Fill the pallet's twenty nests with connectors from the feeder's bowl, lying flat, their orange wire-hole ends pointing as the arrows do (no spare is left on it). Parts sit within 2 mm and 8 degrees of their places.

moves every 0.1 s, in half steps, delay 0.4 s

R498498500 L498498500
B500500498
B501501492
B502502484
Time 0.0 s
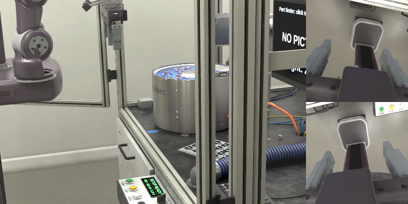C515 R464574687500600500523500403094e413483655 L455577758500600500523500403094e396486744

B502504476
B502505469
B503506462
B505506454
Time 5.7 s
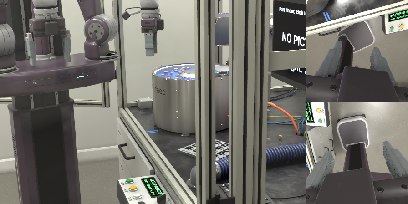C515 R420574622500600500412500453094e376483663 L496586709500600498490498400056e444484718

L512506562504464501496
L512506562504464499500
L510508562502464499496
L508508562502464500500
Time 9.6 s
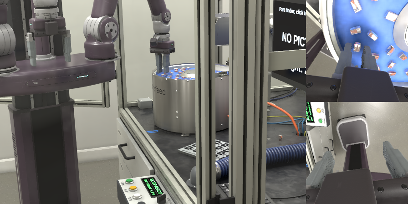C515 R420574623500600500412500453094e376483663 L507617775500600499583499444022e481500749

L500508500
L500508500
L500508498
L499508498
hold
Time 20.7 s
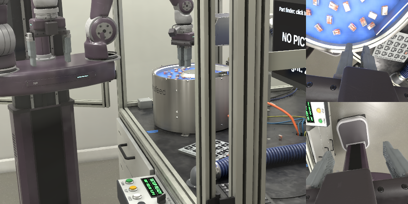C515 R420574623500600500412500453094e376483663 L525603744500600499572499430019e482493729

Re500500502 L494544509e532520522
L496530501
L498514501
hold
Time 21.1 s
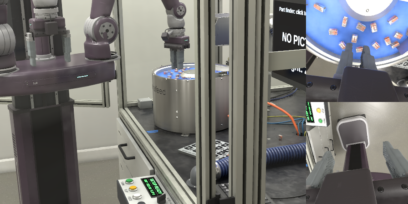C515 R420574623500600500412500453094e376483663 L521612755500600499572500431019e486498736

L498498500
hold
hold
hold
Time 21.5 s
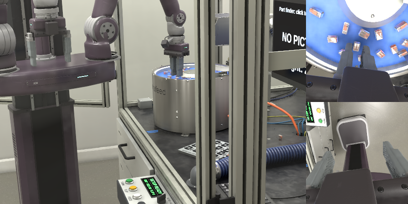C515 R420574623500600500412500453094e376483663 L520616756500600500572500431019e489499738

hold
L500498500
hold
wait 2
L499502498
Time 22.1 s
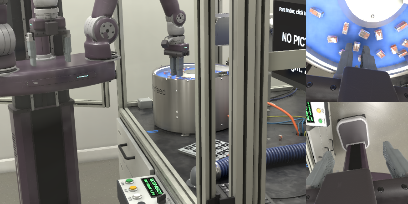C515 R420574623500600500412500453094e376483663 L520616756500600500572500431019e489499738

L498506500
L498508500500502500500
L498508500
L496506499
L496504499
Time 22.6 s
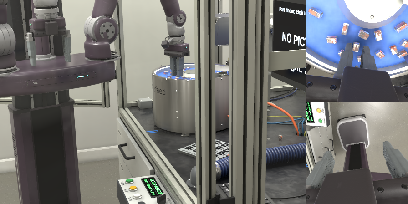C515 R420574623500600500412500453094e376483663 L521618756500600500572500431019e489500738

L496504499
hold
hold
hold
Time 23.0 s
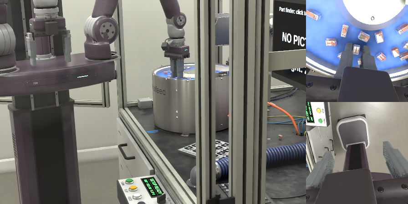C515 R420574623500600500412500453094e376483663 L520619756500600500571500430019e490501739

L498498500500500500490
hold
hold
hold
hold
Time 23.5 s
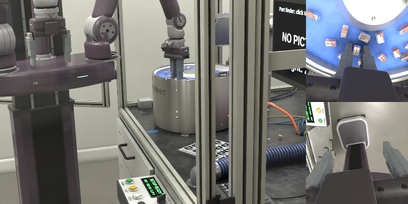C515 R420574623500600500412500453094e376483663 L520619756500600500571500430019e491501739

hold
hold
hold
L497496497
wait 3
L498488500
L498476500
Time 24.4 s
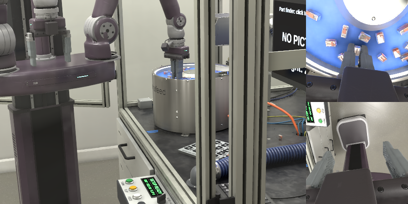C515 R420574623500600500412500453094e376483663 L520619756500600500571500430012e490501739

L497458497
L499446494
L507442471
L516446444
